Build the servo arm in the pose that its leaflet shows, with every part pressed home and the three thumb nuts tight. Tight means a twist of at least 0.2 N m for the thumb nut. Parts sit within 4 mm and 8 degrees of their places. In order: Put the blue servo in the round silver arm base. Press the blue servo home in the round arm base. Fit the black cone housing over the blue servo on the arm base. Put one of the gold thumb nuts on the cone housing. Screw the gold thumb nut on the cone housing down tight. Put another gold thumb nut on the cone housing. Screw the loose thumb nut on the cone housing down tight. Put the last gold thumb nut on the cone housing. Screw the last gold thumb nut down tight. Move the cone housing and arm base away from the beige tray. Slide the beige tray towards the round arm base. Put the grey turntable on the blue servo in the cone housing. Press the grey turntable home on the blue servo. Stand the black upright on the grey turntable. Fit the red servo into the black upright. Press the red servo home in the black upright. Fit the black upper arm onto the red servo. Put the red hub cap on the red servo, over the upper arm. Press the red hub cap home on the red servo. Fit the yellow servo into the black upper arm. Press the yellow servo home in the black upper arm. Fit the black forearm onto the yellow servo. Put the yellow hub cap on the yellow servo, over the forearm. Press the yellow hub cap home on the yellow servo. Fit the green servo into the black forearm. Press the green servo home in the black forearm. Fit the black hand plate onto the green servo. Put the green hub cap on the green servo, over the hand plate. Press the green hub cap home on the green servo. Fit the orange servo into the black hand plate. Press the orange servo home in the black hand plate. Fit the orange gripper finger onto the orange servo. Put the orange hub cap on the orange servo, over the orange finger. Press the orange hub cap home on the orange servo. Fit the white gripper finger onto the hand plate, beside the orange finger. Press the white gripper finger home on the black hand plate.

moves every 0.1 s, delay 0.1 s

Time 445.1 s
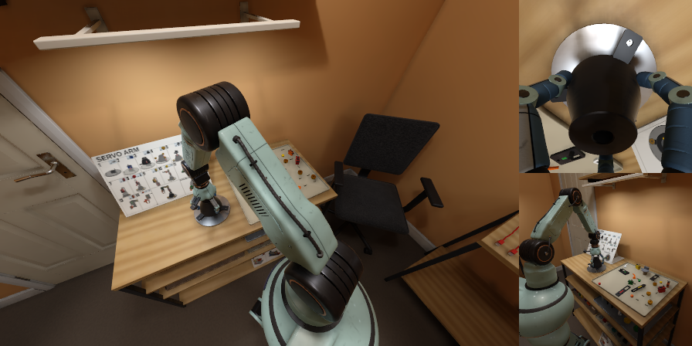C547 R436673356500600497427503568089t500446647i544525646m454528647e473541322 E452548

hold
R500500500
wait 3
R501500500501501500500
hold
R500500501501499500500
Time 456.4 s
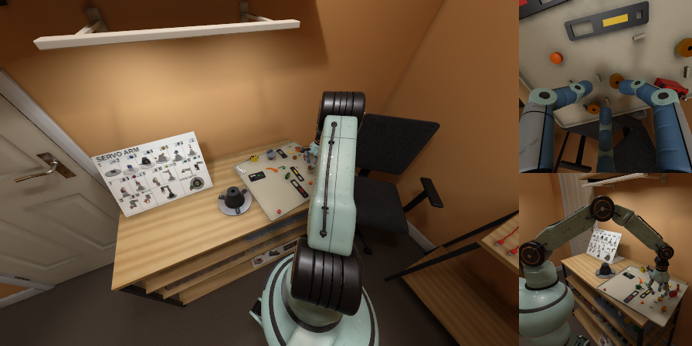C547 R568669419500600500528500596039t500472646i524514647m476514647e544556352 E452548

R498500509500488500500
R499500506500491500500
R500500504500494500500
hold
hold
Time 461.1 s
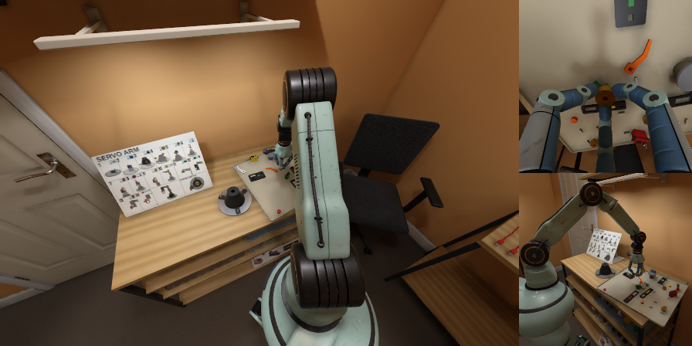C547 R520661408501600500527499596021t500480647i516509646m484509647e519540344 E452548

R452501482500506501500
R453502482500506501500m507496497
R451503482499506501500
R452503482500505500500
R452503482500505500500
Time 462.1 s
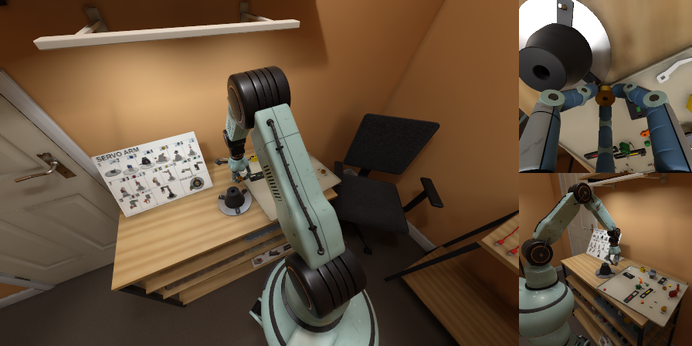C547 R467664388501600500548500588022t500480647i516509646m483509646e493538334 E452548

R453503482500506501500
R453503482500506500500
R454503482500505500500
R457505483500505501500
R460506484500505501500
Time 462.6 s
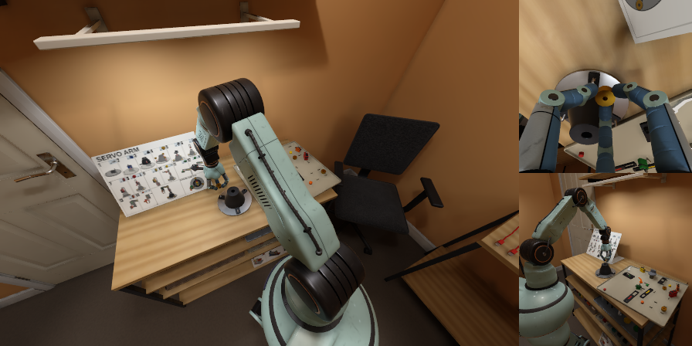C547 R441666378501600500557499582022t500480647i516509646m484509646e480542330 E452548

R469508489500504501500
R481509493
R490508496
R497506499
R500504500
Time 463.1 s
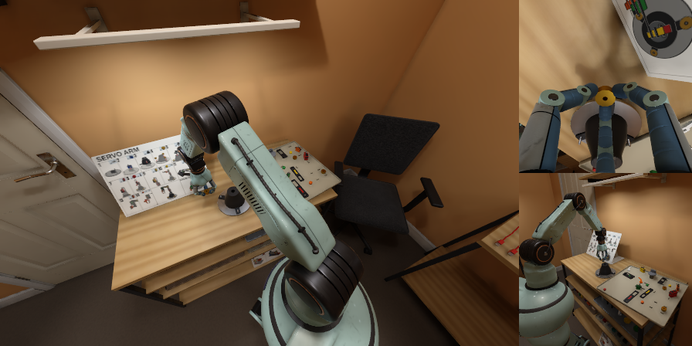C547 R429670373501600500561500579022t500480647i516509646m484509646e472547328 E452548

hold
hold
hold
R502498503500502500500
R505496507500505500500
R510494512500508500500
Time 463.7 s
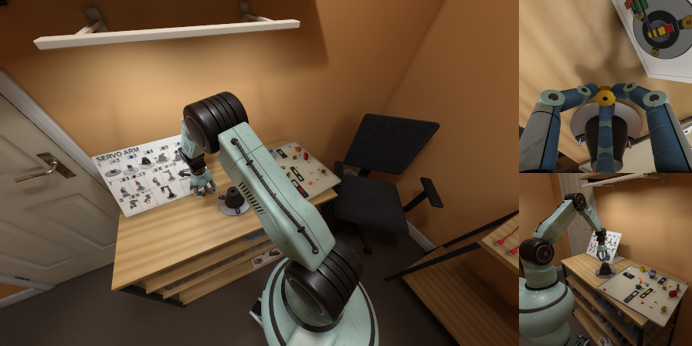C547 R430671374501600500562500579022t500480647i516509646m484509646e472547328 E452548

R514492517500510500500
R517489522500513500500
R519488525500515500500
R521488526501516500500
R522488524500516500500
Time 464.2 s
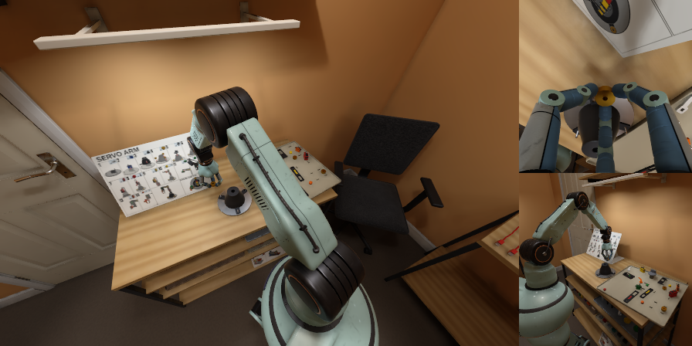C547 R437666384500600500577500564022t500480647i516509646m484509646e477546332 E452548

R523488519500516500500
R525490511501516500500
R528491501501516500500
R530492494500516500500
R532493490500516500500
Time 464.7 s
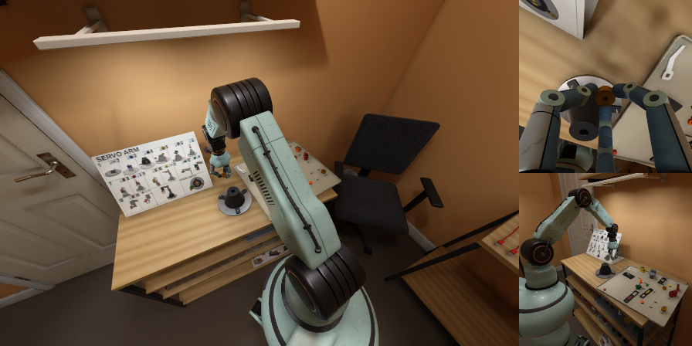C547 R451660392500600500593500537022t500480647i516509646m484509646e485542334 E452548

R532493488500516500500
R532493487500516500500
R530495488500516500500
R525502490500516500500
R520509492500516500500
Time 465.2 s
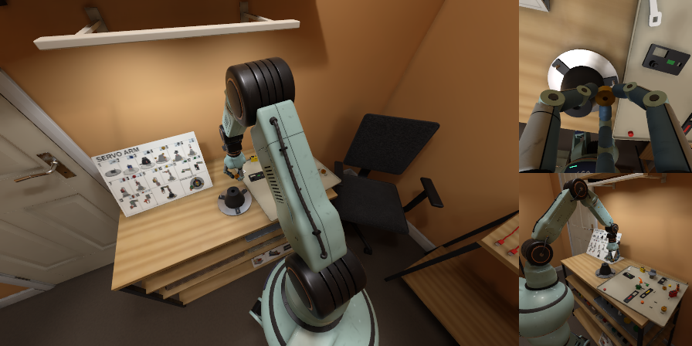C547 R468656385499600501600501507022t500480647i516509646m484509646e494532329 E452548

R513517495499514500500
R507523498499512500500
R502524499500509499500
R500521500500506500500
R500514500500503500500
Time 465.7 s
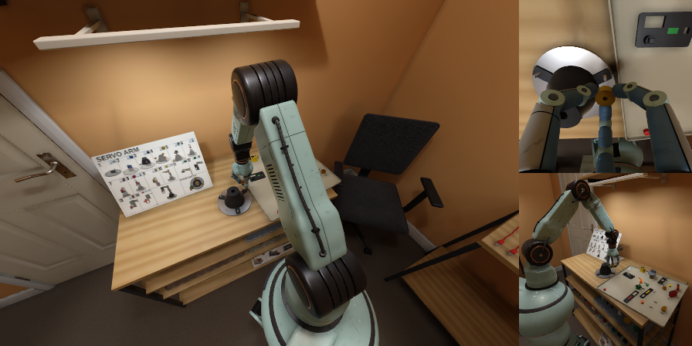C547 R474666383500600500598500482022t500480647i516509646m484509646e495535332 E452548

R500508500
R500503499
hold
hold
hold
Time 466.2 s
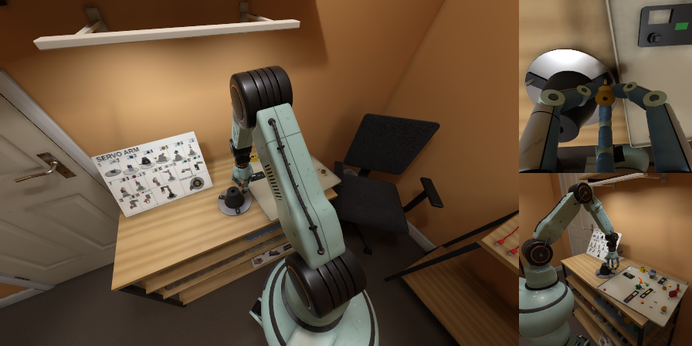C547 R474670383500600500598500479022t500480647i516509646m484509646e494538335 E452548

R500503501
R499507501499500500500
R499508501
R499507501499500501500
R500504501
hold
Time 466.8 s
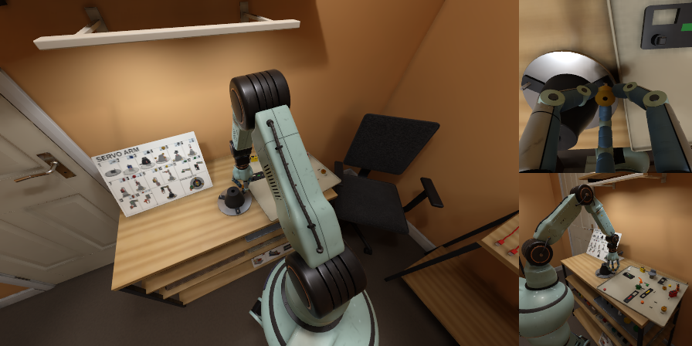C547 R474673383499600499598501479022t500480647i516509646m484509646e493540336 E452548

hold
hold
hold
R500501500500500499500
hold
R499501499
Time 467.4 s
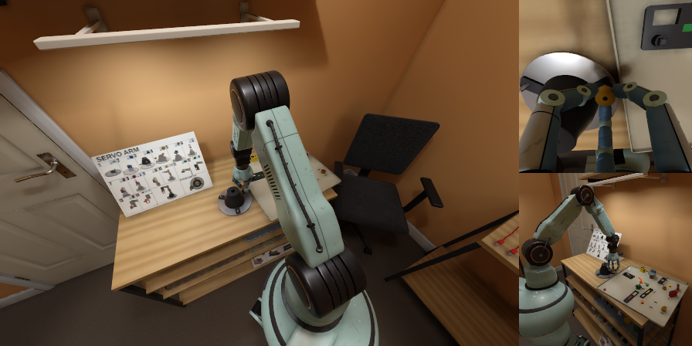C547 R474674383500600499598500479022t500480647i516509646m484509646e493540337 E452548

R500501499
R500502500
R500502500
R500503500
R500505500
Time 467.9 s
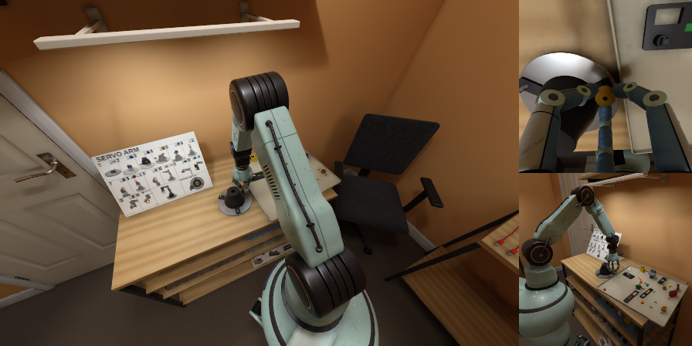C547 R474675383500600499598500479022t500480647i516509646m484509646e493541337 E452548

R500505500
R500504500
hold
R500502500i495497498m506497498
R500500500t500506497i493496497m507496497
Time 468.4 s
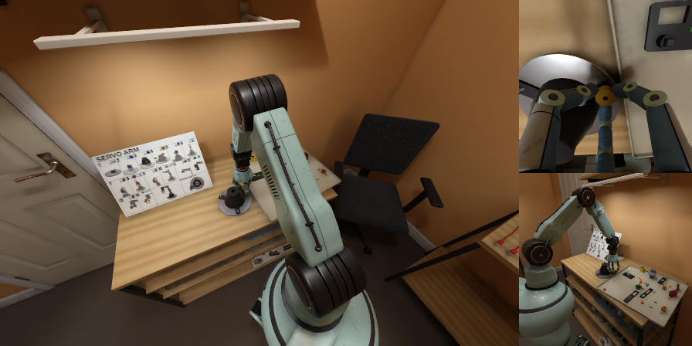C547 R474677383500600499598500479022t500480647i516509646m484509646e492542338 E452548

Rt500505498i494496498m506496498
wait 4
Rt500504498i495497497m505497497
Rt500502499i498499499m502499499
Rt500499500i501500500m499500500
Rt500497500i502501500m498501500
Rt500496500i504502500m496502500
Rm497502500
Rt500499500i503502500
hold
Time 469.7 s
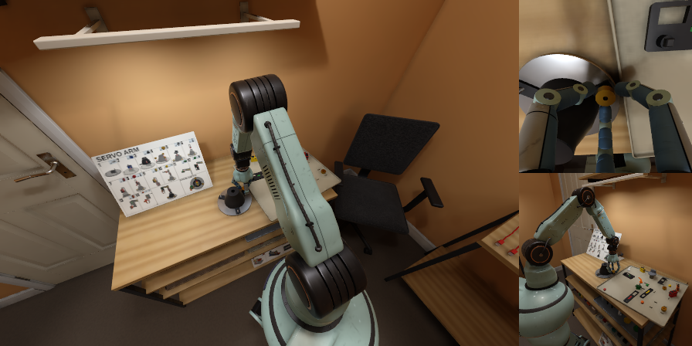C547 R474677383500600499598500479031t500476647i520512647m479512647e492542338 E452548

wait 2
R500497500
R500495500
R500493500500498500500
R500492500500496500500
R500494500500491500500
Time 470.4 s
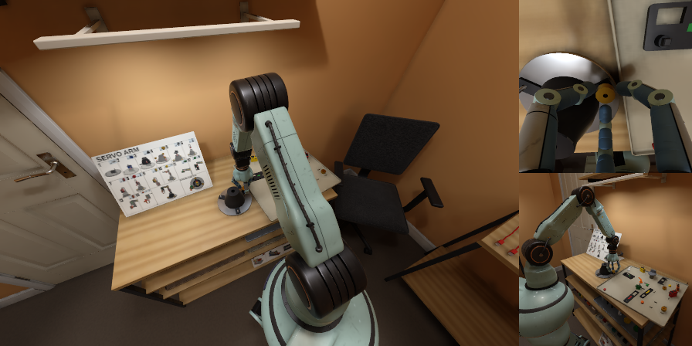C547 R474675383500600499598500480032t500476647i521512647m479512647e493541337 E452548

R500497500500487500500
R500499500500485500500
R500499500500484500500
R500498500500484500500
R500498500500484500500
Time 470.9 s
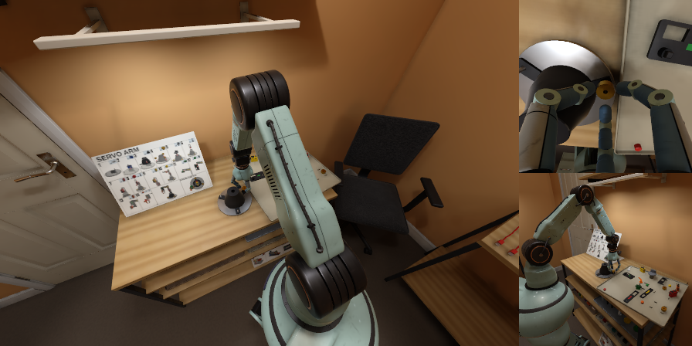C547 R474673383500600499600500504032t500476647i521512647m479512647e493540336 E452548

R500499500500485500500
R500499500501485500500
R500499500501487500500
R500499500500491500500
hold
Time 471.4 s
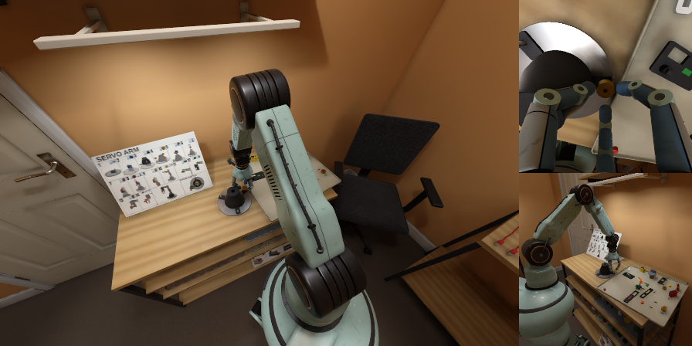C547 R474672383500600500595500532032t500476647i521512647m479512647e493539336 E452548

hold
hold
Rt500505500i495497500m505497500
hold
Rt500505500i495497500m505497500
Rt500505500i495497500m505497500
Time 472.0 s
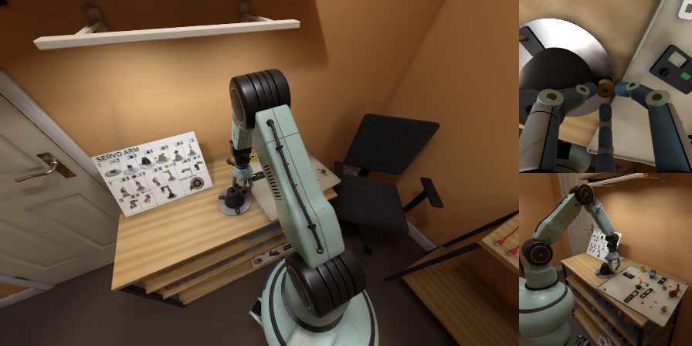C547 R474672383500600499594500535025t500480647i518511647m482510647e493539336 E452548

Rt500505500i495497500m505497500
Rt500505500i495497499m506497499
Rt500505500i495497499m505497499
Rt500503499i495497498m505497498
Rt500511494i486491491m515492491
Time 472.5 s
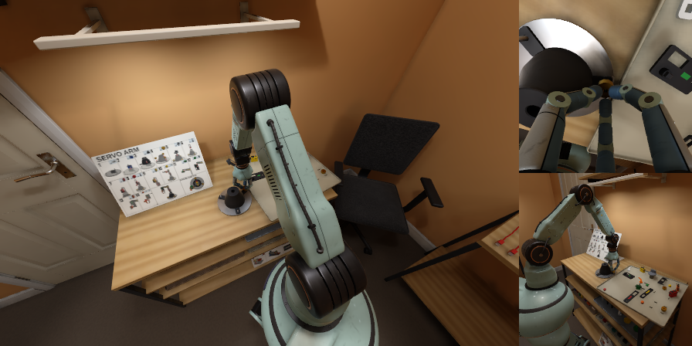C547 R474672383500600499594500535008t500488647i511506646m490506647e493539336 E452548

Rt500504498i496498498m504498498
Rt500508496i490495494m510494494
Rt500503499i497499498m503498498
Rt500500501i500501500m501500500
Ri500501500
Ri499500500
R500501500
Rt500499501i501501502m498501502
R500502500
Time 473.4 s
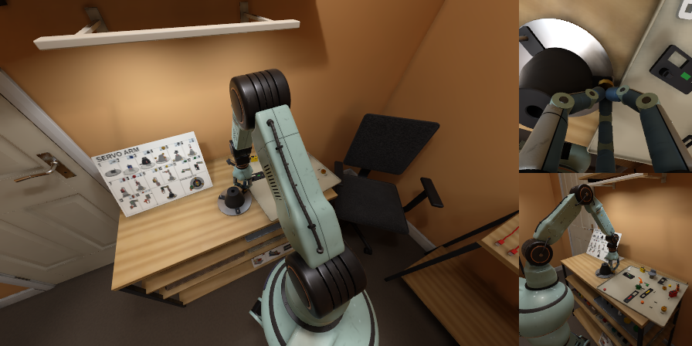C547 R474672383500600499594500535001t500491646i508504645m493504645e493539336 E452548

R500502500m499501501
R499502500500499500500
R499502501
R500502500
R501502500
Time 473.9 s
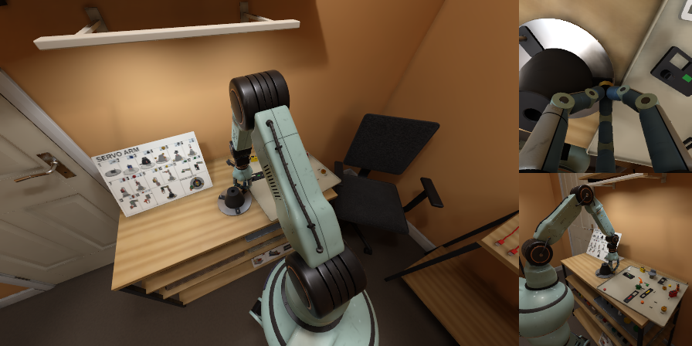C547 R474673383500600499593500536004t500490647i509505647m492505647e493540337 E452548

R500502500
R500500500m499500500
hold
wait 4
R500503500501521500500
R500506500501543500500
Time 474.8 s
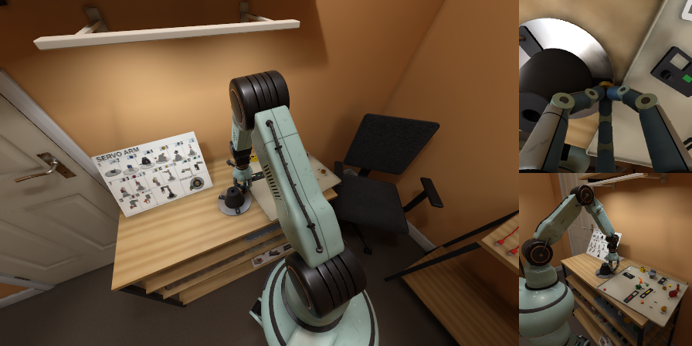C547 R474674383500600500595500532004t500490647i509505647m491505647e493540337 E452548

R500507500500550500500
R500507500499551500500
R500506500499551500500t500499500
R500504500500544500500
R500500500500509500500i500499500
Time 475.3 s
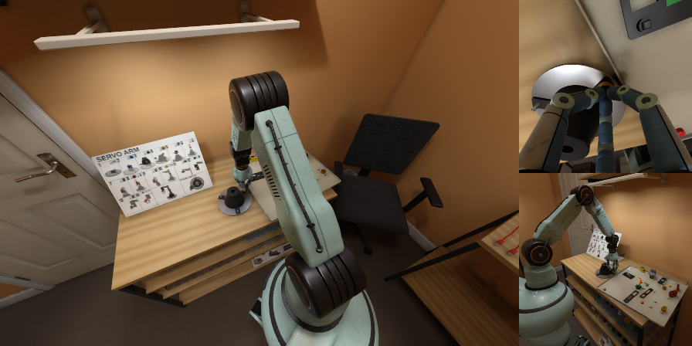C547 R474674384500600500583500444004t500490646i509505646m491505646e492540337 E452548

R500497500500470500500
R500496500500454500500
R500498500500451499500
R500501500500449499500
R499503500500456500500i500501500
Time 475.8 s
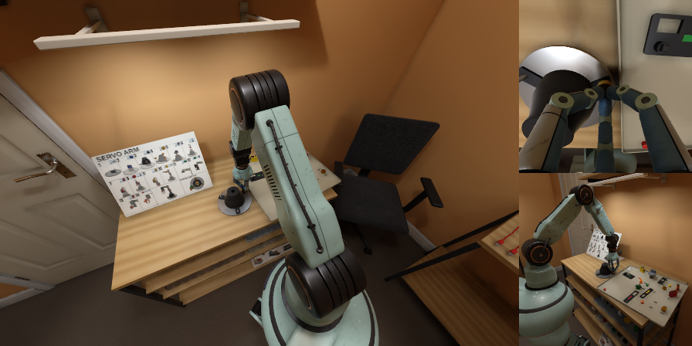C547 R474673383501600500600499501004t500490646i509504646m491505647e493540336 E452548

R500505500500492500500
R500507500500530500500
R500507500500547501500
R500507500500551501500
R500505500500552500500
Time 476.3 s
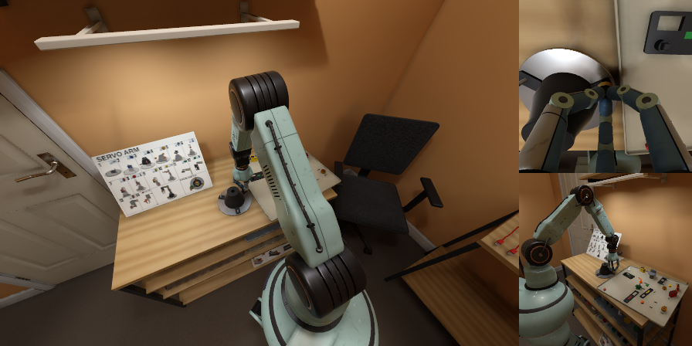C547 R474674384500600500597500478004t500490646i509505646m492505646e492540337 E452548

R500503500500545500500t500501500i497499499m502498499
R500500500500509500500t500505498i493496497m506496497
R500497500499471500500t500508496i489494494m510494494
R500496500499454499500t500498501i502501501m498501501
R500497500500451500500t500498501
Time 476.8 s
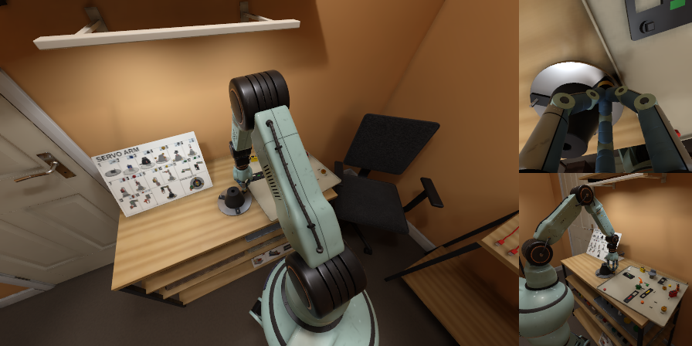C547 R474673383500600500593500464000t500492645i506504645m494504645e493540336 E452548

R500500500500450500500t500498501
R500503500500457500500
R500506500500493500500
R500507500500530500500
R500507500500547500500
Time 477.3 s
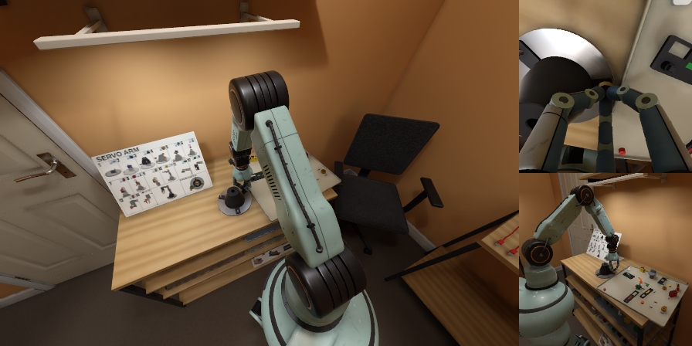C547 R474674383500600500599500514003t500491646i509505646m492505646e492540337 E452548

R500507500500551500500
R500505500500552500500
R501503500500545500500t500499501i500500501
R500500500500509500500m500499501
R500497500500470500500
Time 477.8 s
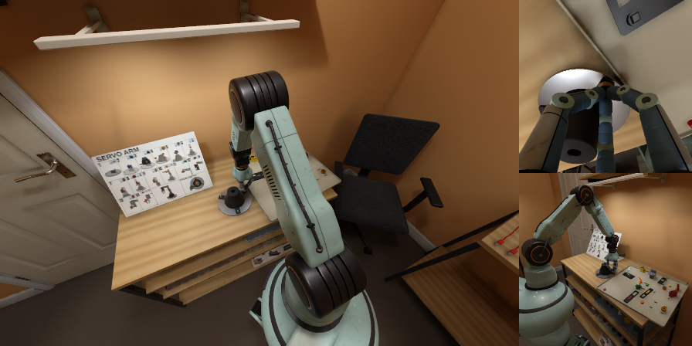C547 R474674383500600500578500438003t500491646i509505646m491505646e492540337 E452548

R500496500500453500500
R500497500500451499500
R500501500500450499500
R500504500500456500500
R500506500500492500500
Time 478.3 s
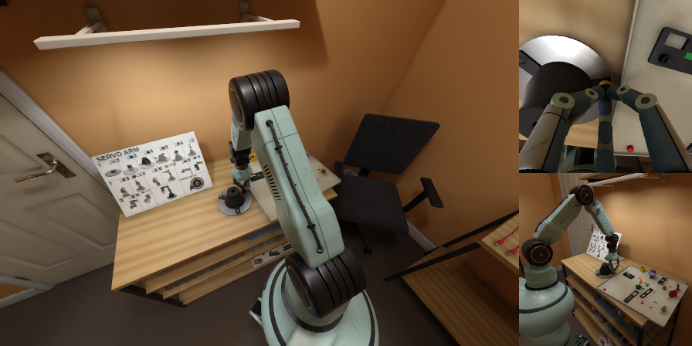C547 R474673383500600500598500518004t500490647i509505647m491505647e493540336 E452548

R501507500500530500500
R500507500500547501500
R500507500499552501500m499501500
R500506500499552500500i499500500
R500504500500544500500
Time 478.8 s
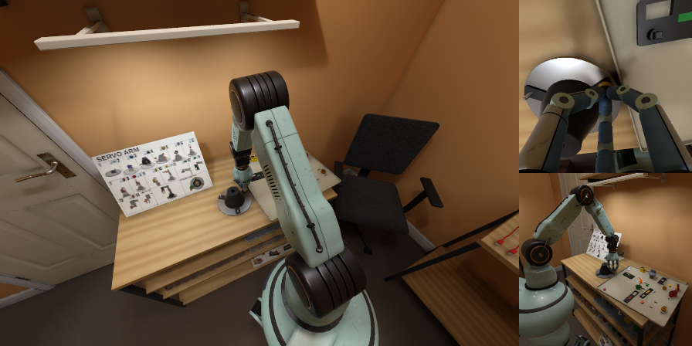C547 R474674384500600500592500460004t500490647i509505647m492505646e492540337 E452548

R500500499500510500500
R500497499500472499500t500499500
R500497500500454499500
R500498500499449500500
R500500500499449500500
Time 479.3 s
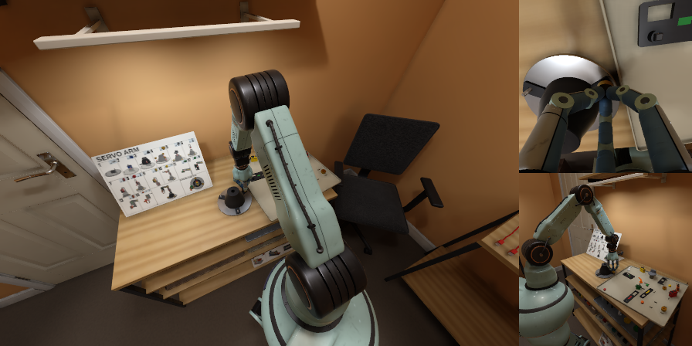C547 R474673383501600500598500482004t500490647i508505647m491506647e493540336 E452548

R500503500500457500500
R500506500500492500500
R500507500500530500500
R500507500500547500500i501500500m500499500
R500507500500552500500i501501500
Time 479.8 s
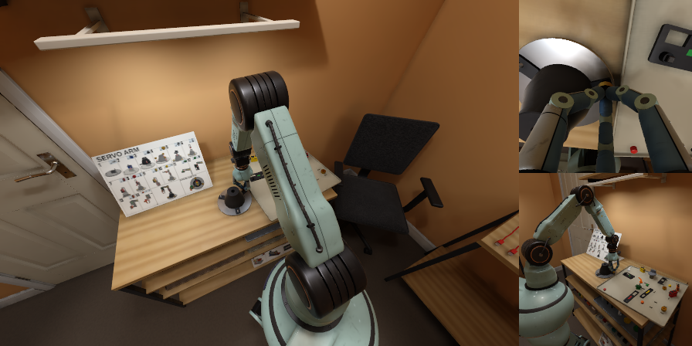C547 R474674384500600500600500497004t500490646i508504646m491506646e492541337 E452548

R500506500500552500500
R500503500500544500500t500500501
R500500500500509500500i501501501m500498501
R500497500500472500500
R500496500500453500500
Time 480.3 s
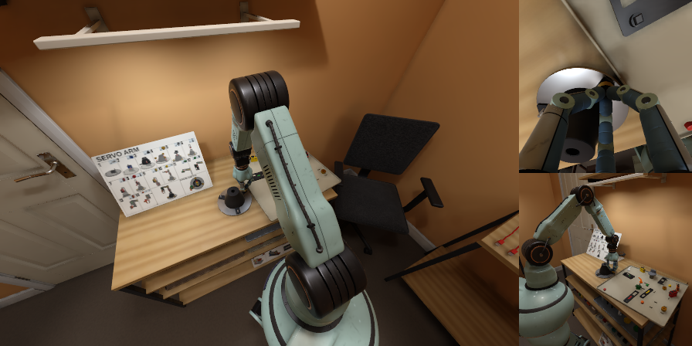C547 R474674383500600500585500447004t500490647i509505647m491505647e493540336 E452548

R500498500500450499500
R500501500500450499500i499500500m500501500
R500503500500457500500
R500505500500492500500
R500507500500530500500
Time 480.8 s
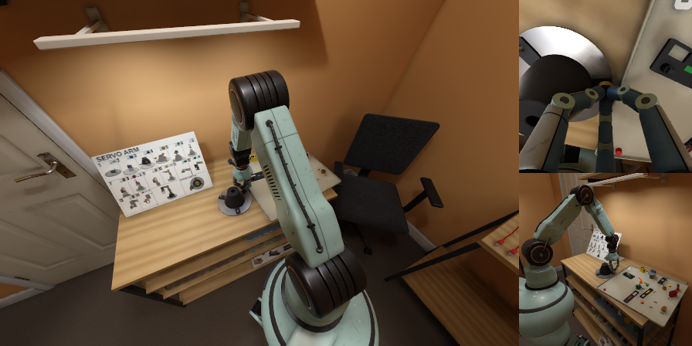C547 R474674383500600500597500526004t500490647i509505647m492505647e493540336 E452548

R500507500500547501500
R500507500500551501500t500499500i500499500
R500506500499553500500m499499500
R500504500499545500500i500499500
R500500500500509500500
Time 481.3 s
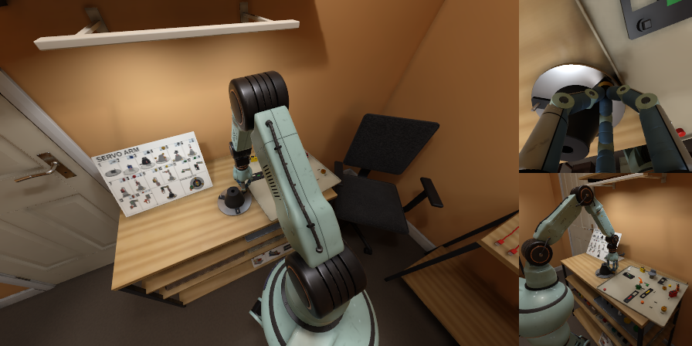C547 R474674384500600500583500444004t500490646i509505646m492505646e492541337 E452548

R500497500500471500500
R500496500500454500500
R500498500500451499500
R500502500500450499500
R500505500500453500500
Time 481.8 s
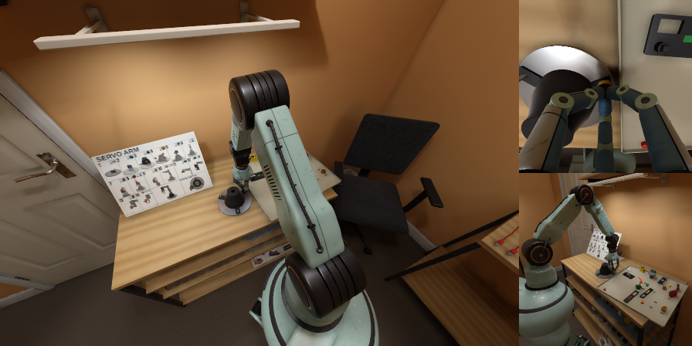C547 R474673383501600500600499501004t500490647i509505647m491505646e493540336 E452548

R500504500500471500500
R500502500500490500500
Rm500501500
hold
R500502499500504500500
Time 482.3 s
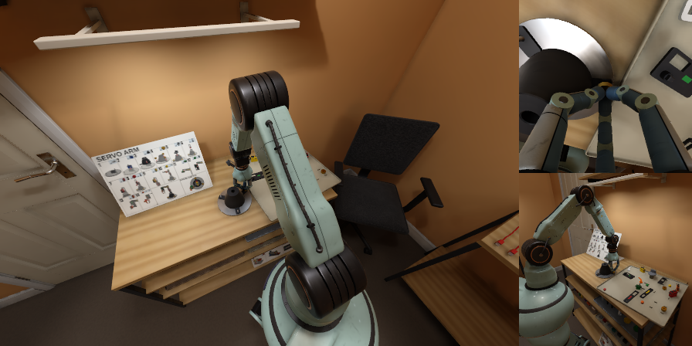C547 R474674384500600500593500536003t500490646i508505646m491504646e492540337 E452548

R500504499500522500500
R500506500500541500500
R500507500499550500500i500501501m500500501
R500507500499552501500t500499501
R500506499500552501500
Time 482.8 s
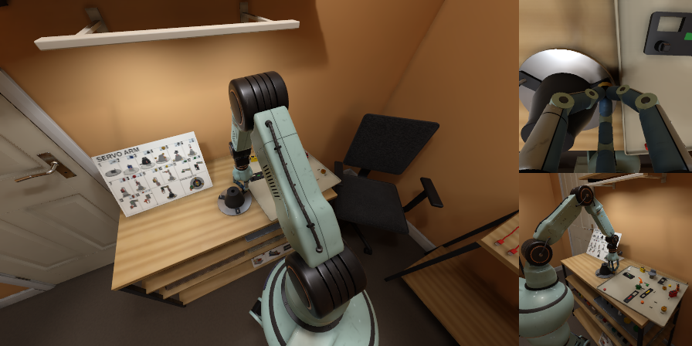C547 R474674384500600500598500479003t500491646i509505646m492505646e492541337 E452548

R500504499500546500500
R500500500500510499500
R499497500500471499500i500502500
R500497500499454500500
R500498500499450500500i500500499
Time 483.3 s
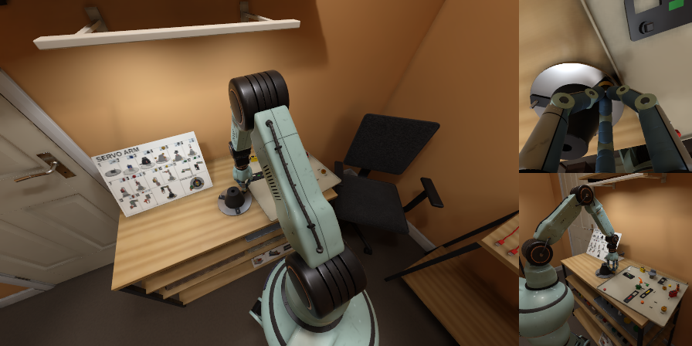C547 R474673383501600500593499464004t500490647i509506647m491505647e493540336 E452548

R500501500500449500500i500499500
R500503500500457500500
R500505500500492500500
R500507500500529500500
R500507500500547500500
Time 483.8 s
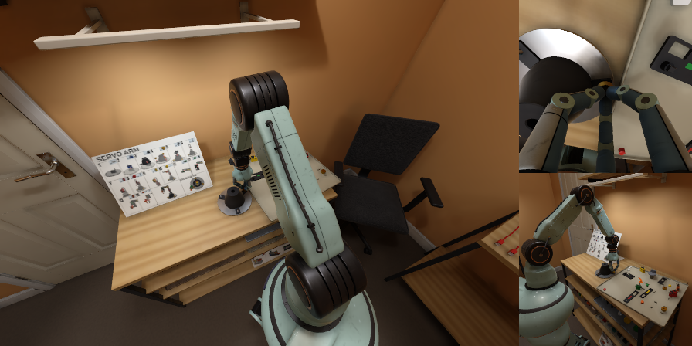C547 R474674383500600500599500515004t500490647i509505647m492506647e492540337 E452548

R500507500500551500500m499499500
R500506500500552500500
R500504500500545500500
R500500500500509500500
R500497500500470500500t500499500
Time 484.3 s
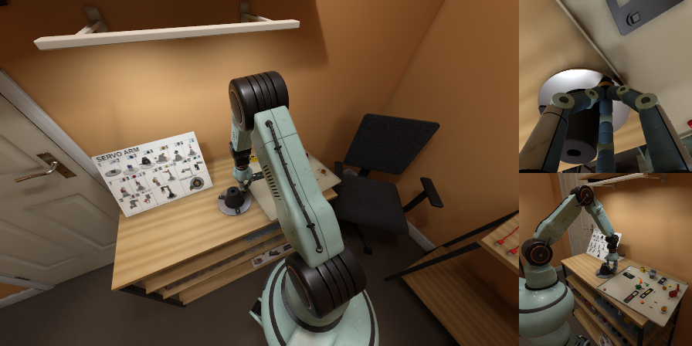C547 R474674383500600500578500438004t500490647i509505647m492505646e492541337 E452548

R500497500500454500500
R500498500500450499500
R500500500500449499500
R500503500500456500500t500501500
R500506500500493500500
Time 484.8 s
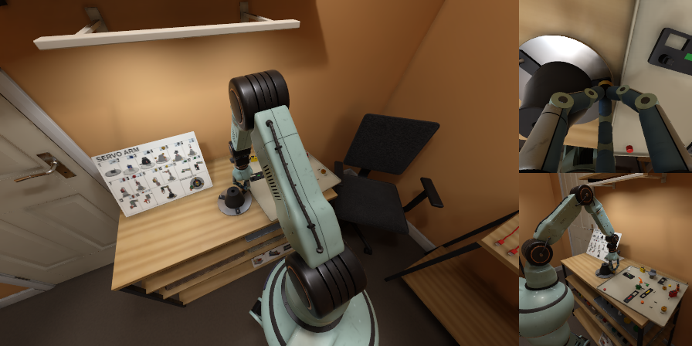C547 R474673383501600500598499519004t500489647i509505647m491505647e493540336 E452548

R500507500500530500500
R500507500500547501500
R500507500500551501500t500499500
R500506500499552500500i500501500
R500504500499545500500
